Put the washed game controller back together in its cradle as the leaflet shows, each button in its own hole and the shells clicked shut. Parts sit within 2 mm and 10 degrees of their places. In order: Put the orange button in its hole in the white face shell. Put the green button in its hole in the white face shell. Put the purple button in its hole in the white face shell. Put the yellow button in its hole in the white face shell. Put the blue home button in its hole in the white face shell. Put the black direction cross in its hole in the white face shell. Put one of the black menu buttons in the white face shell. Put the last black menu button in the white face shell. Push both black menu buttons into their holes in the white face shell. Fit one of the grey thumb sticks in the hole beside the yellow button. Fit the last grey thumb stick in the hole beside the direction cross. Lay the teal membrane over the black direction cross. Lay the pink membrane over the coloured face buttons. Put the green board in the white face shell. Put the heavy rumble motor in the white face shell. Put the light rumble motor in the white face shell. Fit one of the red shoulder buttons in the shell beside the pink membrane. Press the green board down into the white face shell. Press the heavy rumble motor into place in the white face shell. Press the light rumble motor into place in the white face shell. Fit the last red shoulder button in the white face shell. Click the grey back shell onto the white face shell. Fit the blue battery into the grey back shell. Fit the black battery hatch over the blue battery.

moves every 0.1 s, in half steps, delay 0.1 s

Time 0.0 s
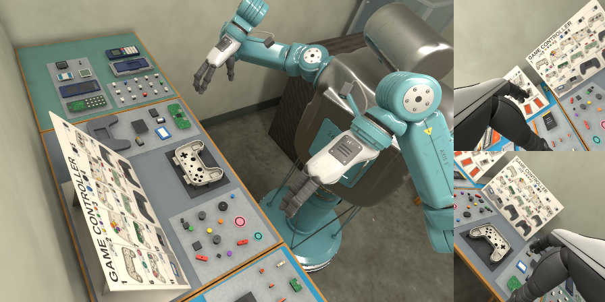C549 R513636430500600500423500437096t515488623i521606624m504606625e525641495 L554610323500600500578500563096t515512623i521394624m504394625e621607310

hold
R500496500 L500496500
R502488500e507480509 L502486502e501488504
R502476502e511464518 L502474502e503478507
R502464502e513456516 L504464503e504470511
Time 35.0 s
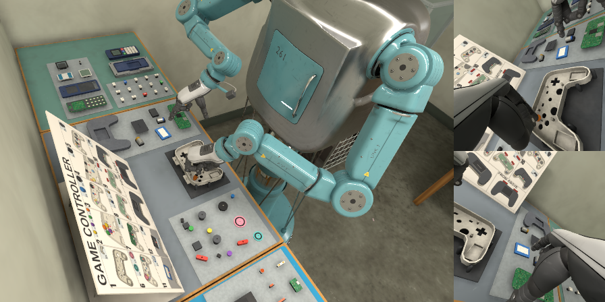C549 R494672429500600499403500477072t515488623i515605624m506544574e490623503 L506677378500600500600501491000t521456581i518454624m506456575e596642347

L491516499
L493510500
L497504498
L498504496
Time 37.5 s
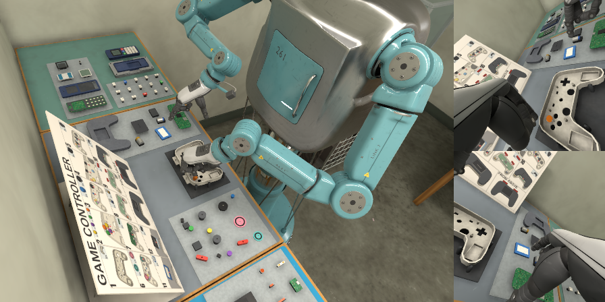C549 R494672429500600499403500477072t515488623i515605624m506544574e490623503 L503673374499600500600501491000t521456581i517452625m506456575e593640344

hold
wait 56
L504506512
L507512523
L506516520
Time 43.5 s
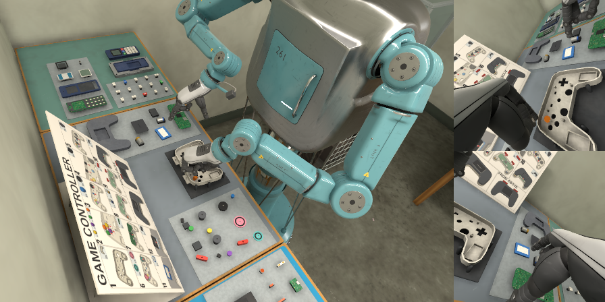C549 R494672429500600499403500477072t515488623i515605624m506544574e490623503 L504674375500600500600500491000t521456581i517452625m506456575e594641345

L504516512
L502512504
hold
hold
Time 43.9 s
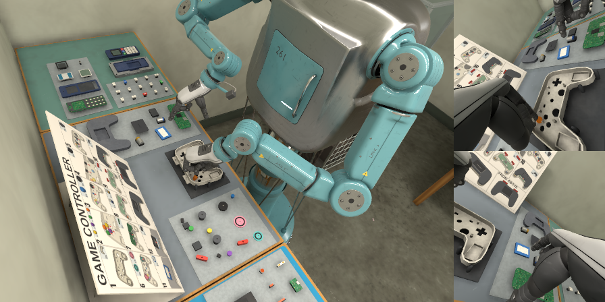C549 R494672429500600499403500477072t515488623i515605624m506544574e490623503 L505677377499600500600501491000t521456581i517452625m506456575e595642347

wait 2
L500508500
L500514500
L500514500
L498510499
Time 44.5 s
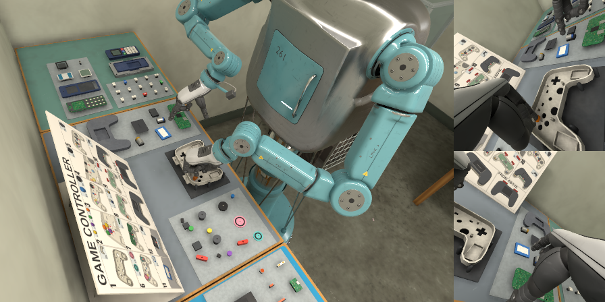C549 R494672429500600499403500477072t515488623i515605624m506544574e490623503 L505679377500600500600500491000t521456581i517452625m506456575e595642347

L497506498
L498504496
L498502496
L498502496
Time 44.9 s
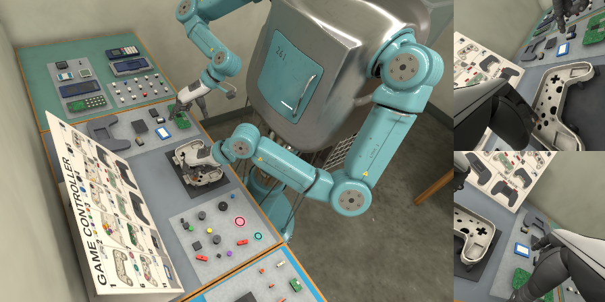C549 R494672429500600499403500477072t515488623i515605624m506544574e490623503 L504680377499600500600501491000t521456581i517454624m506456575e595642347

L498502496
L497502498
L497502498i499496501
L498502496
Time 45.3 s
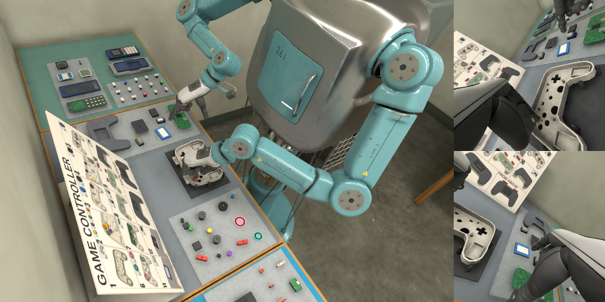C549 R494672429500600499403500477072t515488623i515605624m506544574e490623503 L504680377500600500600500491000t521456581i518456623m506456575e595642347

L498502496i499496501
L498502496i499496502
L496502500i499495502
L496504502i499495502
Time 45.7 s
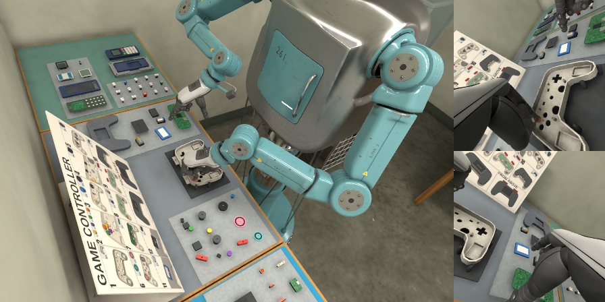C549 R494672429500600499403500477072t515488623i515605624m506544574e490623503 L504680376500600500600500491000t521456581i518456623m506456575e595642347

L498504503
L502504504i499493502
L503504502i499493503
L504502500i499496502
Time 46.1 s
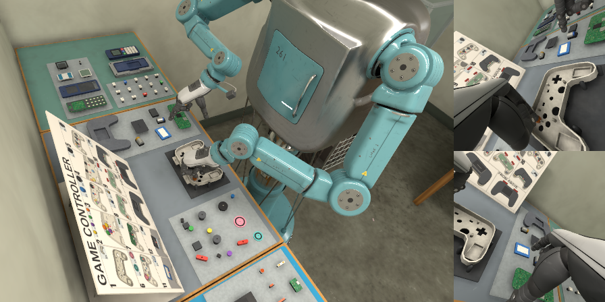C549 R494672429500600499403500477072t515488623i515605624m506544574e490623503 L504680377500600500600500491000t521456581i517453624m506456575e594642347

L507500497
L503500495
hold
L497500498
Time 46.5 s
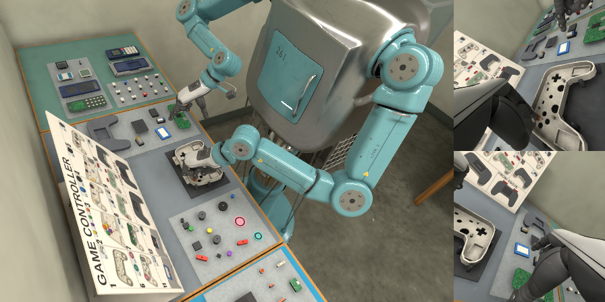C549 R494672429500600499403500477072t515488623i515605624m506544574e490623503 L504680376500600500600500491000t521456581i517452625m506456575e595642347

L497500501
L498500503
Li500499500
L501502503
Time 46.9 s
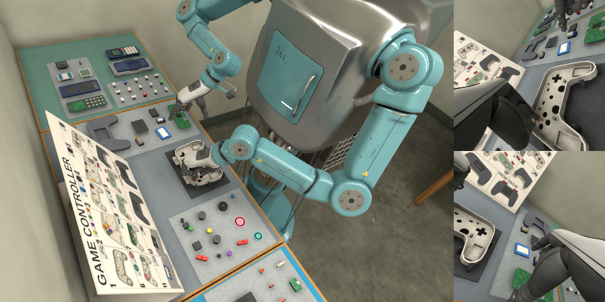C549 R494672429500600499403500477072t515488623i515605624m506544574e490623503 L504680376499600500600501491000t521456581i517452624m506456575e595642347

Li500499500
Li500498501
L500496500i500498501
L498490499
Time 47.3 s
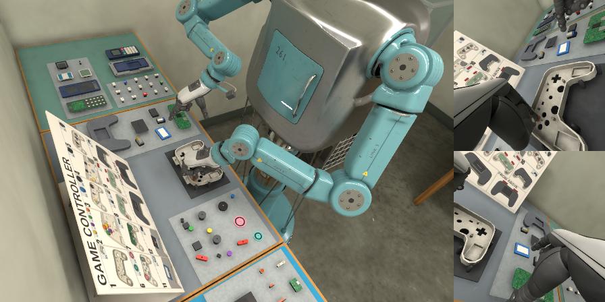C549 R494672429500600499403500477072t515488623i515605624m506544574e490623503 L504680376500600500600501491000t521456581i518454624m506456575e595642347

L498480499
L501472498
L502472489
L499478483
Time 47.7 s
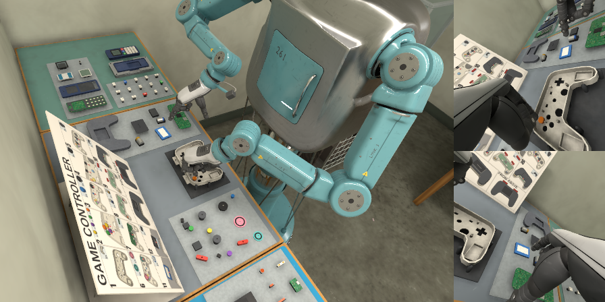C549 R494672429500600499403500477072t515488623i515605624m506544574e490623503 L504676376499600500600501491000t521456581i518452625m506456575e594642347

L498488487
L499494495
hold
hold
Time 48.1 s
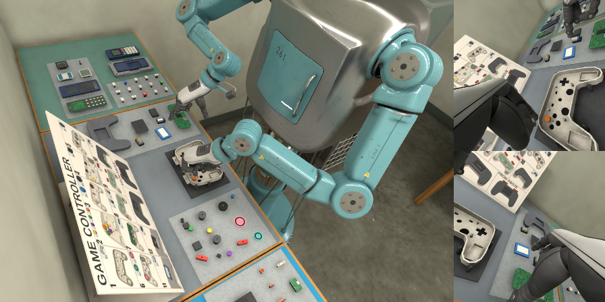C549 R494672429500600499403500477072t515488623i515605624m506544574e490623503 L504673374499600500600501491000t521456581i518452625m506456575e594640345

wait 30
Lt500499505i499494502
Lt498505524i497477504
Lt496527541i497460503
Lt495551536i499453499
Lt496547519i500463496
